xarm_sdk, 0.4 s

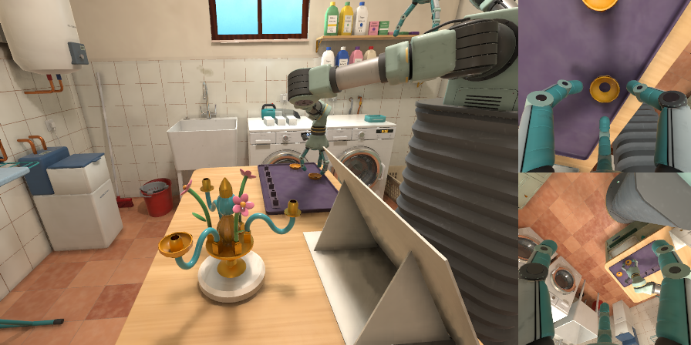R 362 -127 570, 0 0 -100, 0 100 0, 142, tips 0 -82 147, 71 41 147, -71 41 147. L 509 197 56, 0 0 -100, 47 -88 0, 73, tips 0 45 146, 38 -22 147, -39 -22 147. Base. Camera -266 885 452, 82 -44 -38, -48 -88 -2
right.set_servo_cartesian([362.1, -126.6, 570.4, 179.9, -0.1, 179.9])
right.set_gripper_position(850)
right.move_thumb(0.0, -81.8, 146.7)
right.move_index(70.7, 40.7, 146.7)
right.move_middle(-70.7, 40.7, 146.7)
left.set_servo_cartesian([508.6, 196.9, 56.0, -179.8, -0.2, 28.3])
left.set_gripper_position(437)
left.move_thumb(0.0, 44.5, 146.5)
left.move_index(38.5, -22.1, 146.6)
left.move_middle(-38.6, -22.3, 146.8)
base.move(0.0, 0.0, 0.0)

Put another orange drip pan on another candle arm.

right.set_servo_cartesian([362.2, -126.7, 570.3, 180.0, -0.2, 179.9])
left.set_servo_cartesian([508.5, 197.1, 23.6, -179.8, -0.2, 28.3])
left.set_gripper_position(323)
left.move_thumb(0.0, 32.4, 146.2)
left.move_index(28.2, -16.5, 146.4)
left.move_middle(-28.3, -16.7, 146.5)
base.move(0.0, -0.1, 0.0)
